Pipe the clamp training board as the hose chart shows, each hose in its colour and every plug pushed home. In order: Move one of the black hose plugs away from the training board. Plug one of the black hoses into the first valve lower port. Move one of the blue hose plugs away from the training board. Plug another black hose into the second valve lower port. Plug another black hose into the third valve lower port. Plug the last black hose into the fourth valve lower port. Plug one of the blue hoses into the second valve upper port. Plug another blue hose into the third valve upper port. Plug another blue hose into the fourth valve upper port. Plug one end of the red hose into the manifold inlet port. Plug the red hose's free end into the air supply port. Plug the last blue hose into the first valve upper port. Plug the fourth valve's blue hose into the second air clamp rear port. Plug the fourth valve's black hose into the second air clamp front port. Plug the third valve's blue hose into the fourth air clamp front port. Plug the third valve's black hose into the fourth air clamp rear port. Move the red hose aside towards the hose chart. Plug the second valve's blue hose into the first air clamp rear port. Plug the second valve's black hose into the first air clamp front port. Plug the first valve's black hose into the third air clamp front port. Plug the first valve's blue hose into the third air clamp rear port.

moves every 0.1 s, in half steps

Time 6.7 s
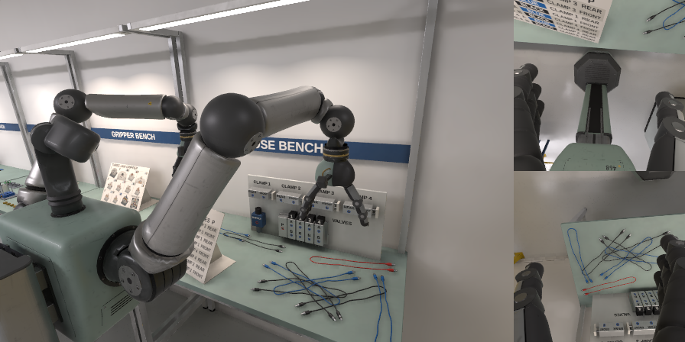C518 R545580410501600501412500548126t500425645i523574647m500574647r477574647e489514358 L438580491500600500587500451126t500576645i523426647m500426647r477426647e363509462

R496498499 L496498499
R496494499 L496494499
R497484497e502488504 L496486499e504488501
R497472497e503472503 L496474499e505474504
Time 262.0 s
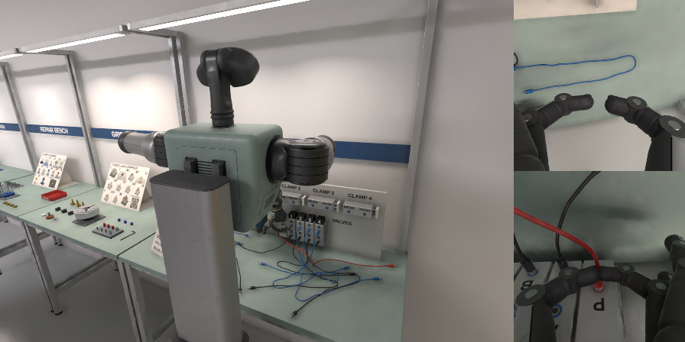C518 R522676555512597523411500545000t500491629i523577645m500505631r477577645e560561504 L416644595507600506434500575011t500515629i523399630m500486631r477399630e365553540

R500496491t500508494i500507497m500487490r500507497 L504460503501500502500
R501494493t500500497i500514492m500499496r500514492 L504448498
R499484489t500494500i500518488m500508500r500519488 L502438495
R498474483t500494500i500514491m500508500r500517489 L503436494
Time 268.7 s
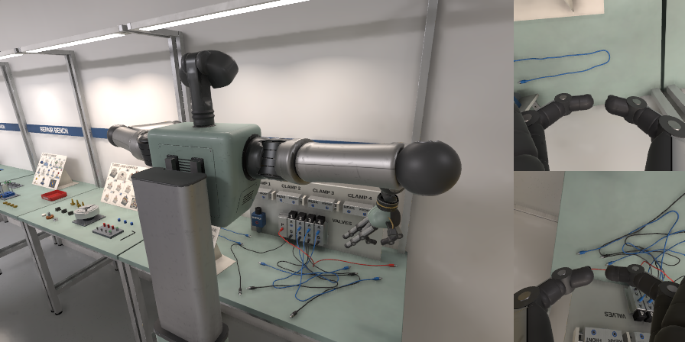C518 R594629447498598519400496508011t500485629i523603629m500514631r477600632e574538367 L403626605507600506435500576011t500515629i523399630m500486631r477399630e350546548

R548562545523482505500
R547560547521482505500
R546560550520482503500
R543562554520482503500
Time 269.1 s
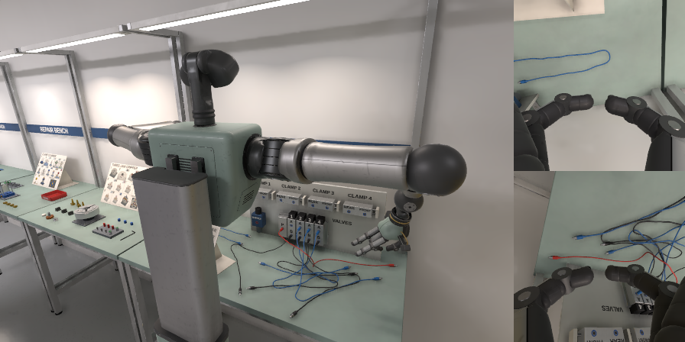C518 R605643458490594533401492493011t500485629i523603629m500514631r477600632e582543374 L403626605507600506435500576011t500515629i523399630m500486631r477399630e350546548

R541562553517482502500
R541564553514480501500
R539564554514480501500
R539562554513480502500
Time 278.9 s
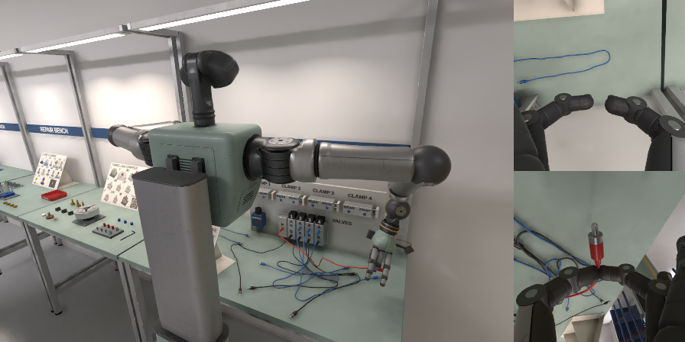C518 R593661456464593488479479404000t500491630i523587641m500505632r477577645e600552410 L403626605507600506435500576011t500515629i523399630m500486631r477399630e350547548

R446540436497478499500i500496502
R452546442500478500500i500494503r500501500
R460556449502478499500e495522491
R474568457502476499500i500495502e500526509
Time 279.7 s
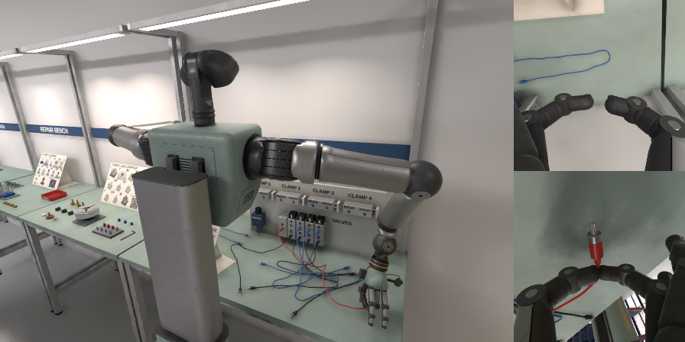C518 R587690442470593476511479403000t500491630i523578645m500505632r477578645e600562415 L403626605507600506435500576011t500515629i523399630m500486631r477399630e350546548

R526546502502490499500t500512491m500480485
R521532500501492497500t500513491
R511516499t500508493i500506497m500486489r500507497
Rt500500497i500508496m500498495r500514492
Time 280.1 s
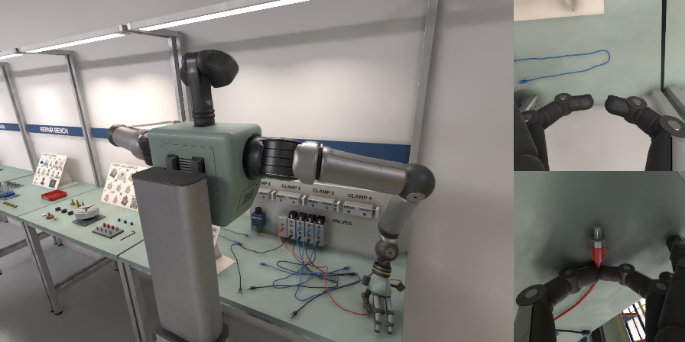C518 R590696442472593475515479403000t500491629i523580644m500505631r477581644e600566421 L403626605507600506435500576011t500515629i523399630m500486631r477399630e350546548

Rt500494500i500519489m500507499r500522485
R502502499500500500500t500494500i500515491m500508499r500517488
Rt500493501i500512491m500509500r500512491
Rt500493502i500506495m500504501
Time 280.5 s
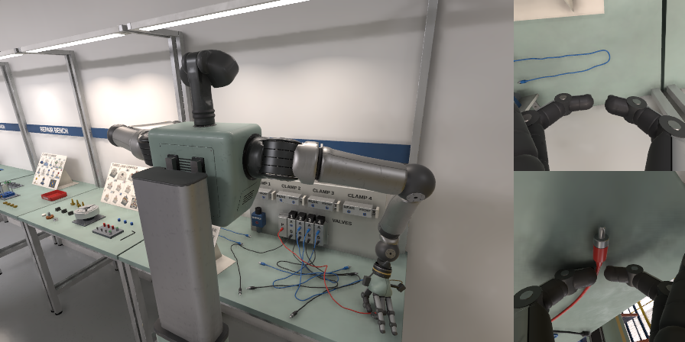C518 R591696442473593475516479404008t500488627i523596635m500514630r477601631e600567421 L403626605507600506435500576011t500515629i523399630m500486631r477399630e350546548

R500500500t500493502
R500498500t500494503i500503497r500501499
R500484500i500504497m500499500
R500466500t500496503
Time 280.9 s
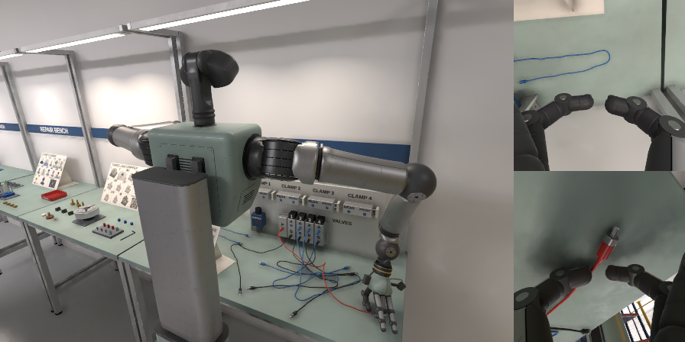C518 R591694442473593475516479403013t500483629i523597634m500514631r477602629e600566420 L403626605507600506435500576011t500515629i523399630m500486631r477399630e350547548

R500452500t500500501
R499450498t500502500i500504496
R498468496t500503499i500504496
R499488498
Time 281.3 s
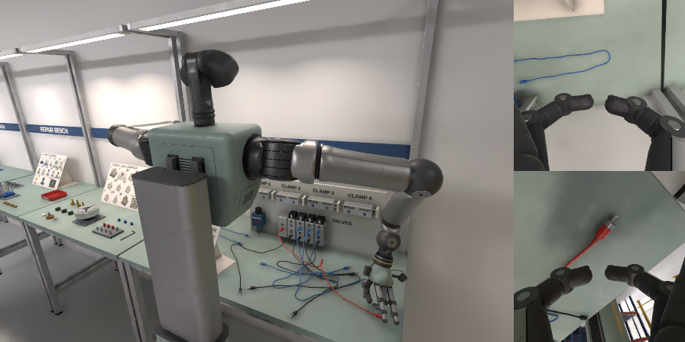C518 R591686442473593476515479403013t500483630i523599633m500513631r477603629e600561415 L403626605507600506435500576011t500515629i523399630m500486631r477399630e350546548

hold
hold
hold
hold
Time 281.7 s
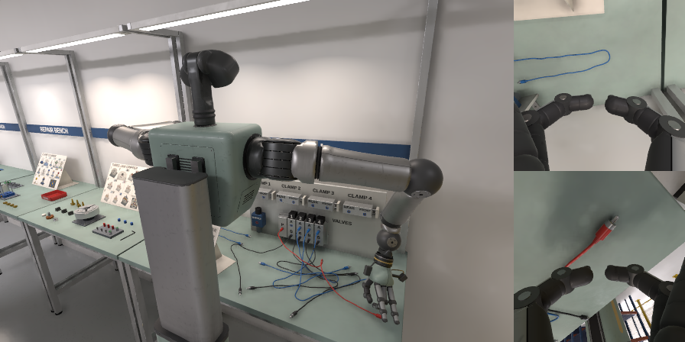C518 R591686442472593475515479403011t500484629i523599633m500513631r477603629e600561415 L403626605507600506435500576011t500515629i523399630m500486631r477399630e350546548

hold
hold
hold
hold
R500486500
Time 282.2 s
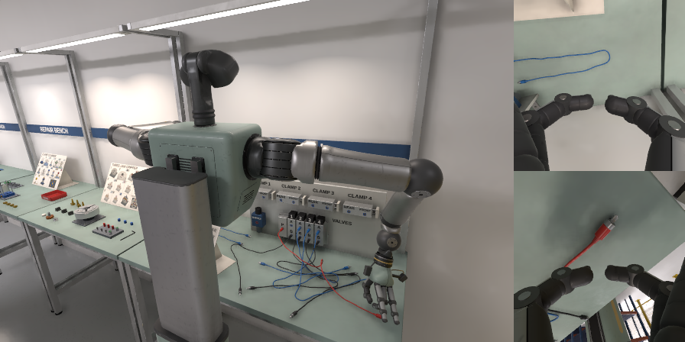C518 R591686442472593475515479403011t500484629i523599633m500513631r477603629e600561415 L403626605507600506435500576011t500515629i523399630m500486631r477399630e350546548

R499472498
R499456498
R499446498500506500500
R501446497498518501500
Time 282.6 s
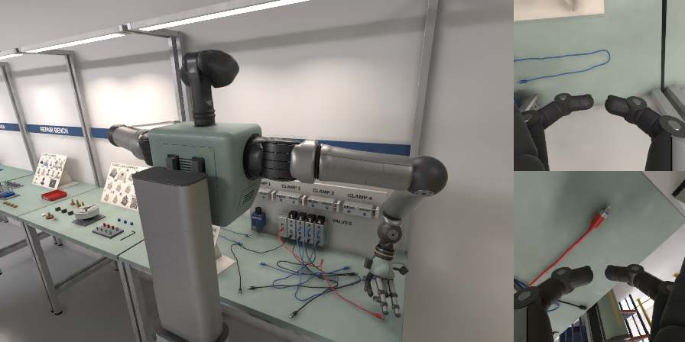C518 R591677442472593476514479403011t500484629i523599633m500513631r477603629e599558409 L403626605507600506435500576011t500515629i523399630m500486631r477399630e350546548

R501458497499530503500
R500476500499534503500
R500488500497536504500
R501496497497536504500
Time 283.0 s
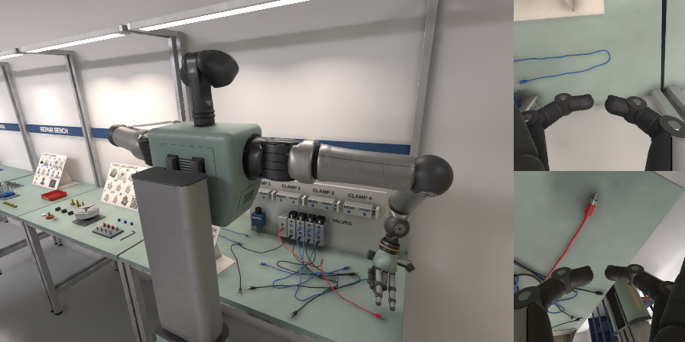C518 R591671443465592483490478403011t500484629i523599633m500513631r477603629e598556403 L403626605507600506435500576011t500515629i523399630m500486631r477399630e350546548

R499500498499538503500
R499502498499538503500
R499502498499536503500
R499502498501536502500
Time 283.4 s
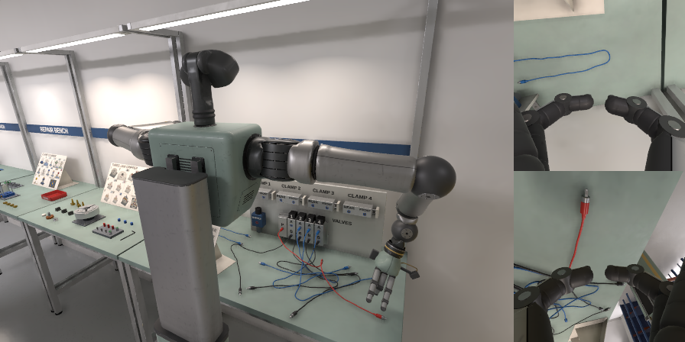C518 R591671443459591492464476410011t500484629i523599633m500513631r477603629e596556399 L403626605507600506435500576011t500515629i523399630m500486631r477399630e350546548

R499504498501536502500
R500504500501536502500
R500504500500536500500
R497504499502536499500
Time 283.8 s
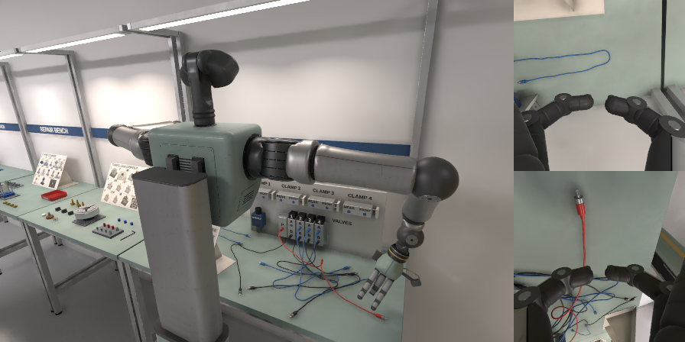C518 R591672443458591504441476423011t500484629i523599633m500513631r477603629e594555394 L403626605507600506435500576011t500515629i523399630m500486631r477399630e350546548

R497502499502538499500
R497502499502536499500
R497502499502534499500e482498471
R497502499501536497500
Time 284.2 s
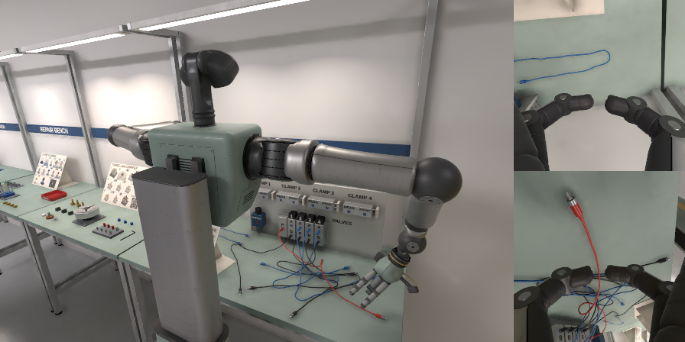C518 R591673444461591515424477440011t500484629i523599633m500513631r477603629e591553388 L403626605507600506435500576011t500515629i523399630m500486631r477399630e350547548

R497500499502536495500
R496500497500536496500
R497500499500536496500
R498500501500534496500e479500470 Le499500503
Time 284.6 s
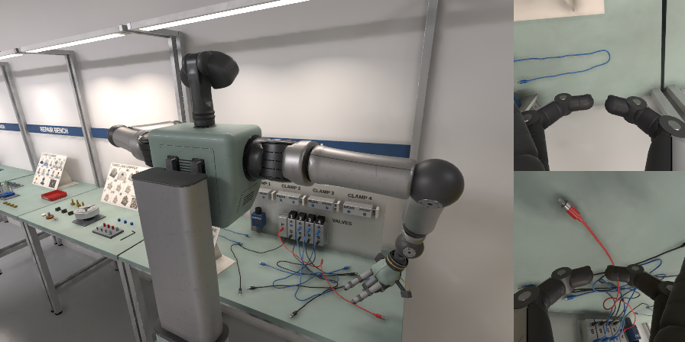C518 R591673444470592525408480466011t500484629i523599633m500513631r477603629e587552381 L403626605507600506435500576011t500515629i523399630m500486631r477399630e350547548

R497500499499534494500
R497500499499534494500
R495500498497536495500
R496498500496536493500
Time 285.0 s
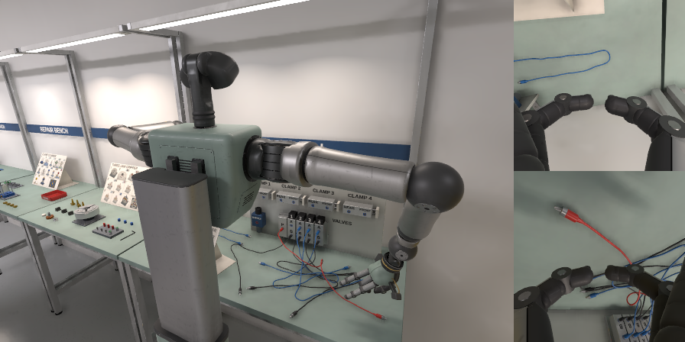C518 R591674445481593530402483492011t500484629i523599633m500513631r477603629e583552375 L403626605507600506435500576011t500515629i523399630m500486631r477399630e350547548

R497498499496534493500
R497498499496534493500
R496498497494536494500
R495498498495534496500
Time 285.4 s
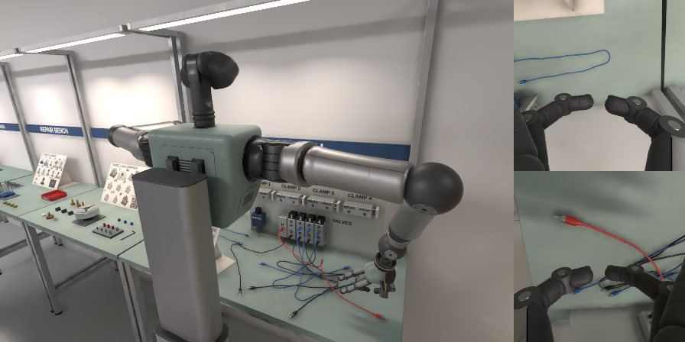C518 R590673445493595531402487516011t500484629i523599633m500513631r477603629e580551372 L403626605507600506435500576011t500515629i523399630m500486631r477399630e350547548

R497498499495534496500
R497498499495536496500
R497498499495534496500e508494510
R497498499496534497500
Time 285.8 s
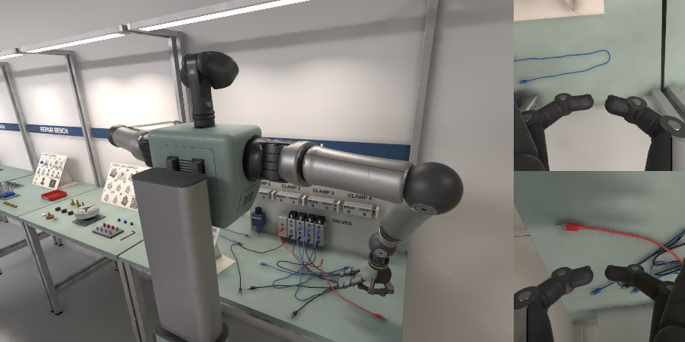C518 R590673445503596527410491542011t500484629i523599633m500513631r477603629e581550372 L403626605507600506435500576011t500515629i523399630m500486631r477399630e350547548

R499498498496536497500
R499496498496536497500
R499496498495536498500
R501496497497536499500
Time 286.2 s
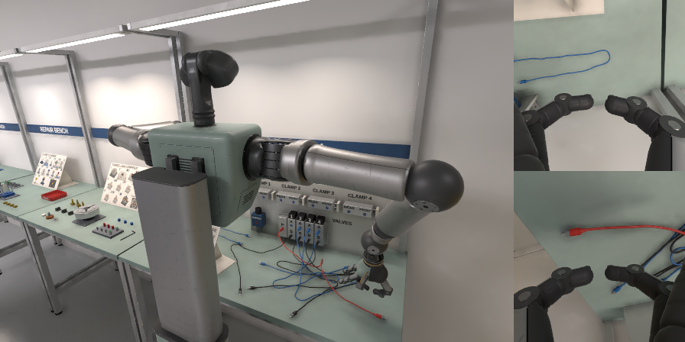C518 R590673445512597521427495568011t500484629i523599633m500513631r477603629e582550374 L403626605507600506435500576011t500515629i523399630m500486631r477399630e350546548

R501494497497536499500
R501494497497536499500
R501496497499534498500
R503496496500534500500
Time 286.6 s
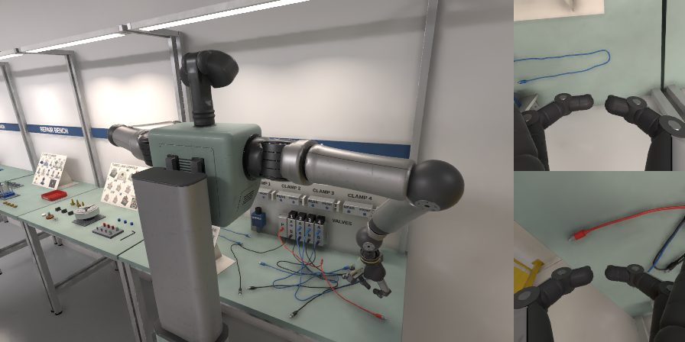C518 R591672444517597516446496584011t500484629i523599633m500513631r477603629e584551376 L403626605507600506435500576011t500515629i523399630m500486631r477399630e350546548

R502494495500536500500
R503494496499536498500
R503496496499536498500
R503496496502536499500
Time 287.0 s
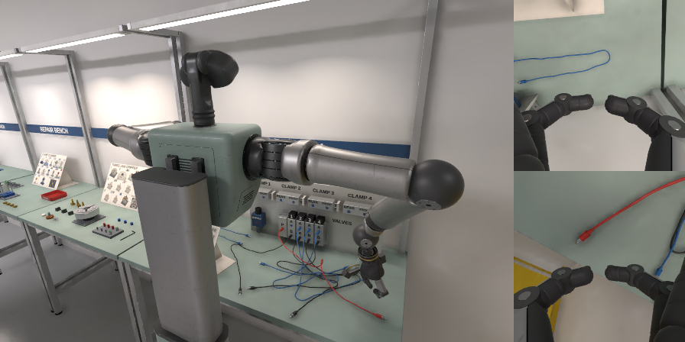C518 R592671443522597510474496596011t500484629i523599633m500513631r477603629e586551379 L403626605507600506435500576011t500515629i523399630m500486631r477399630e350546548

R503496496502536499500
R504496495501536497500
R503498494501536497500
R503502494501536497500
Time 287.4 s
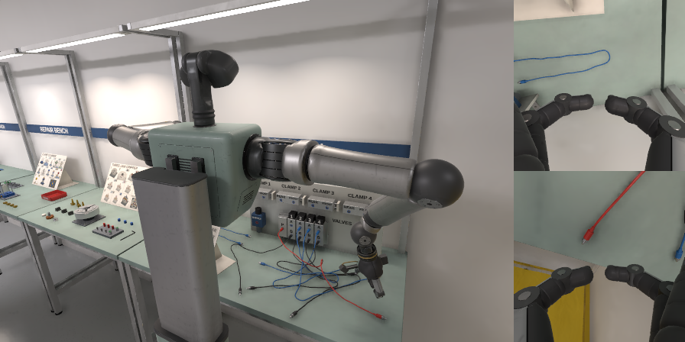C518 R593671443525597505498495600011t500484629i523599633m500513631r477603629e588552382 L403626605507600506435500576011t500515629i523399630m500486631r477399630e350546548

R503508494499536498500
R504518495499536498500
R503532496502532499500
R500552496502522499500
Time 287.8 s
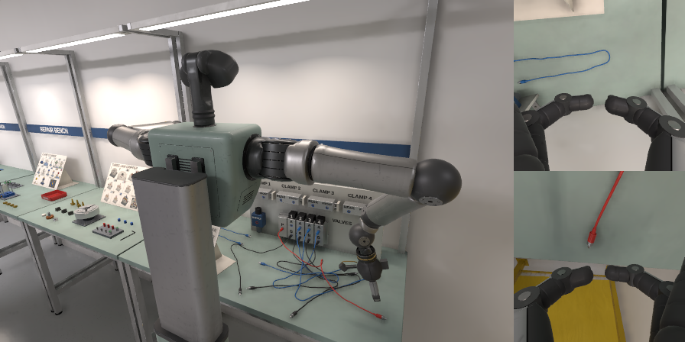C518 R593675442526596498528495596011t500484629i523599633m500513631r477603629e592554389 L403626605507600506435500576011t500515629i523399630m500486631r477399630e350546548

R500562496500510500500
R498554497500504500500
R497538499
R497520499
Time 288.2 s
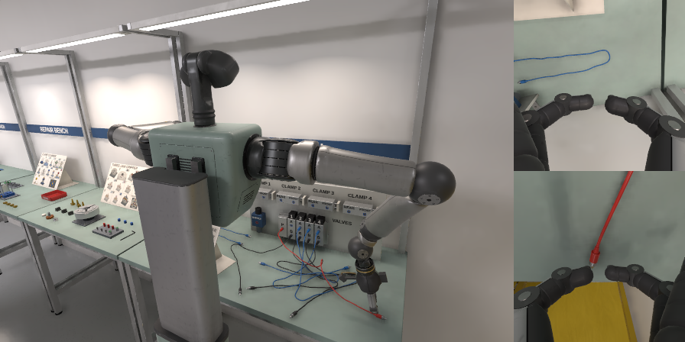C518 R594686442526596496533495594011t500484629i523599633m500513631r477603629e596559398 L403626605507600506435500576011t500515629i523399630m500486631r477399630e350546548

hold
hold
hold
hold
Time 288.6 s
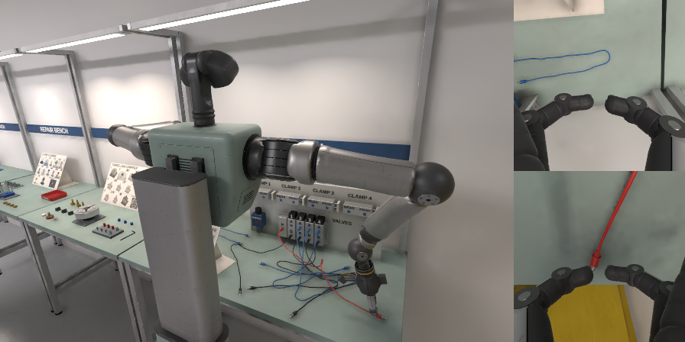C518 R593687442526596496532495594011t500484629i523599633m500513631r477603629e596559399 L403626605507600506435500576011t500515629i523399630m500486631r477399630e350546548

hold
R500498500
hold
hold
hold
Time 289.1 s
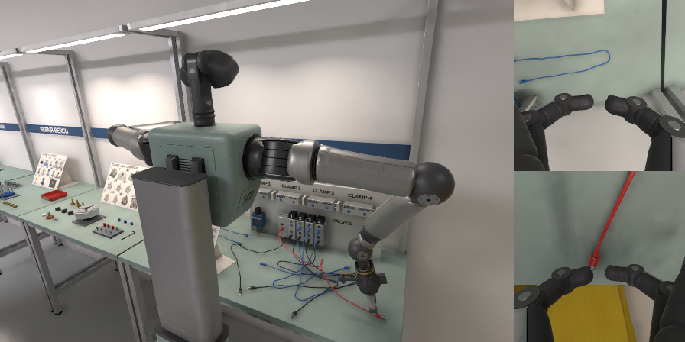C518 R594687442526596496532495594011t500484629i523599633m500513631r477603629e596559399 L403626605507600506435500576011t500515629i523399630m500486631r477399630e350546548

R502510499
R504522500500498500500
R504528500500496500500
R504530498e503518519
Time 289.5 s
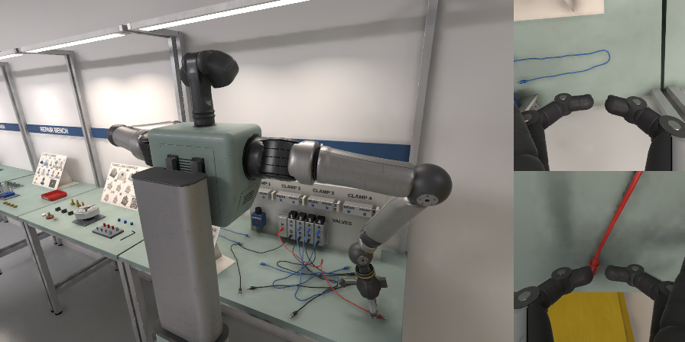C518 R594692442526596497531495595011t500484629i523599633m500513631r477603629e597561402 L403626605507600506435500576011t500515629i523399630m500486631r477399630e350546548

R501526497e502518515
R498520497e501514511
R499516498e501512511
R499512498e499512507
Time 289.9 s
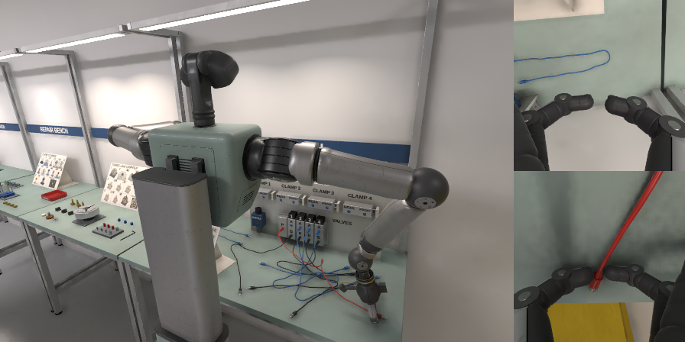C518 R595696442527596497531495595011t500485628i523600632m500513631r477603629e597564404 L403626605507600506435500576011t500515629i523399630m500486631r477399630e350547548

R499508498t500501501m500498500
Rt500503501m500495500
hold
Rt500503501m500495500
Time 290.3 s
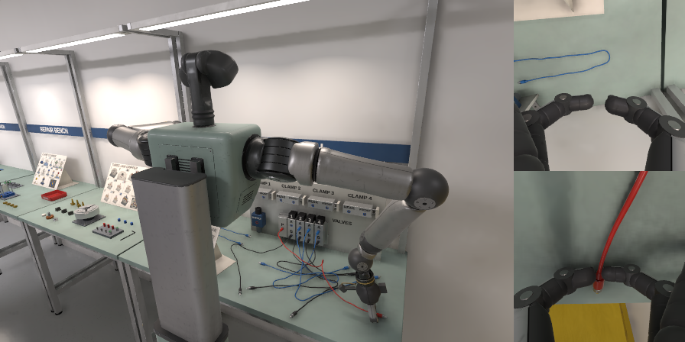C518 R594696442527596497531494595005t500487628i523600631m500510630r477603629e597564404 L403626605507600506435500576011t500515629i523399630m500486631r477399630e350547548

Rt500503501m500495500
Rm500495500
Rt500503501m500495500
Rt500503501m500495500
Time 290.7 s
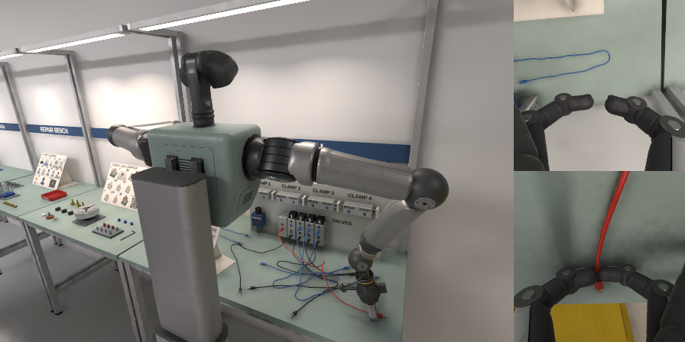C518 R594696442527596497531494595000t500489628i523600632m500506630r477603629e597564404 L403626605507600506435500576011t500515629i523399630m500486631r477399630e350547548

Rt500503501m500495500
Rt500501500m500497498
Rt500505497i500501500m500489493r500496504
Rt500510494i500497502m500483488r500494505
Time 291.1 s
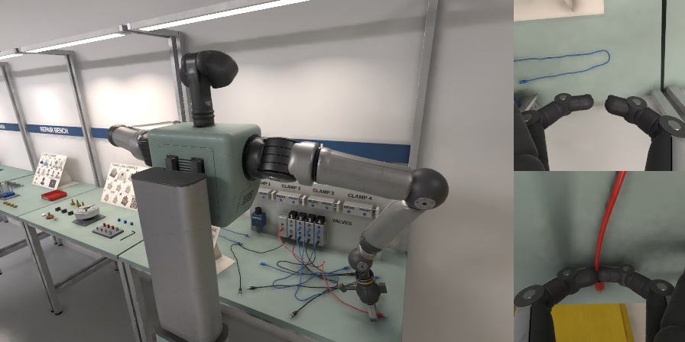C518 R594697442527596497531494595000t500491627i523601631m500503629r477601630e597564404 L403626605507600506435500576011t500515629i523399630m500486631r477399630e350547548

Rt500511494i500494505m500481487r500494505
Ri500494505r500494505
Ri500494505r500494505
Ri500492506r500493505
